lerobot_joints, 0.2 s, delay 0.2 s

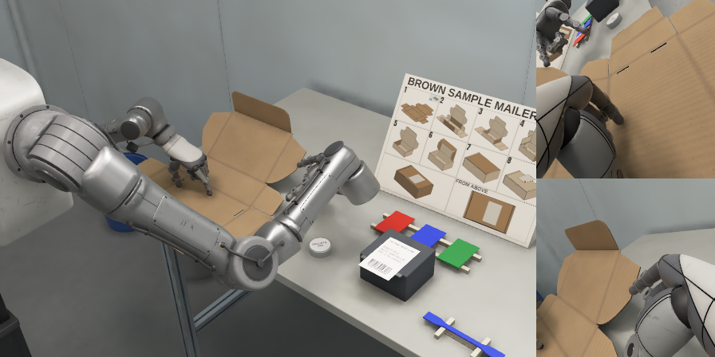R joints 27 30 -4 79 92 -75 -2, 646 -210 887, -33 77 -54, 90 44 7, 73, tips 9 -10 133, 16 112 134, 7 47 80, -11 43 71. L joints 22 25 -41 114 43 -72 -19, 524 48 817, 8 1 -100, -29 96 -1, 55, tips 11 -1 133, 14 -97 135, 7 -47 79, -11 -43 70. Torso joints 774. Base. Camera -355 -1162 1846, 57 60 -57, 68 -73 -8
{"right_j1.pos": 26.6, "right_j2.pos": 29.8, "right_j3.pos": -4.4, "right_j4.pos": 79.0, "right_j5.pos": 92.4, "right_j6.pos": -74.6, "right_j7.pos": -2.3, "right_grip.pos": 70, "right_thumb_x.pos": 8.8, "right_thumb_y.pos": -9.7, "right_thumb_z.pos": 133.0, "right_index_x.pos": 16.0, "right_index_y.pos": 111.7, "right_index_z.pos": 134.1, "right_middle_x.pos": 6.5, "right_middle_y.pos": 47.2, "right_middle_z.pos": 80.3, "right_ring_x.pos": -10.6, "right_ring_y.pos": 43.4, "right_ring_z.pos": 71.5, "left_j1.pos": 21.6, "left_j2.pos": 25.3, "left_j3.pos": -40.5, "left_j4.pos": 114.0, "left_j5.pos": 42.7, "left_j6.pos": -72.5, "left_j7.pos": -18.8, "left_grip.pos": 53, "left_thumb_x.pos": 10.5, "left_thumb_y.pos": -1.1, "left_thumb_z.pos": 133.3, "left_index_x.pos": 13.6, "left_index_y.pos": -97.5, "left_index_z.pos": 135.1, "left_middle_x.pos": 6.7, "left_middle_y.pos": -47.3, "left_middle_z.pos": 79.3, "left_ring_x.pos": -10.8, "left_ring_y.pos": -43.5, "left_ring_z.pos": 70.0, "t1.pos": 774.4, "forward.pos": 0.0, "left.pos": 0.0, "turn_left.pos": 0.0}

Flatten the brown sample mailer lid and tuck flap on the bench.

{"right_j1.pos": 26.2, "right_j2.pos": 27.8, "right_j3.pos": -5.1, "right_j4.pos": 74.9, "right_j5.pos": 91.8, "right_j6.pos": -73.2, "right_j7.pos": -6.5, "right_grip.pos": 47, "right_thumb_x.pos": 11.8, "right_thumb_y.pos": 7.1, "right_thumb_z.pos": 133.1, "right_index_x.pos": 16.1, "right_index_y.pos": 93.7, "right_index_z.pos": 134.4, "right_middle_x.pos": 7.1, "right_middle_y.pos": 46.8, "right_middle_z.pos": 80.8, "right_ring_x.pos": -10.4, "right_ring_y.pos": 43.0, "right_ring_z.pos": 71.9, "left_j1.pos": 21.5, "left_j2.pos": 25.2, "left_j3.pos": -41.0, "left_j4.pos": 113.1, "left_j5.pos": 42.8, "left_j6.pos": -72.4, "left_j7.pos": -19.2, "left_grip.pos": 50, "left_thumb_x.pos": 10.6, "left_thumb_y.pos": -4.4, "left_thumb_z.pos": 133.7, "left_index_x.pos": 16.4, "left_index_y.pos": -97.5, "left_index_z.pos": 135.7, "left_middle_x.pos": 6.7, "left_middle_y.pos": -47.3, "left_middle_z.pos": 79.4, "left_ring_x.pos": -10.9, "left_ring_y.pos": -43.5, "left_ring_z.pos": 70.1, "t1.pos": 773.8, "forward.pos": 0.0, "left.pos": 0.1, "turn_left.pos": 0.0}
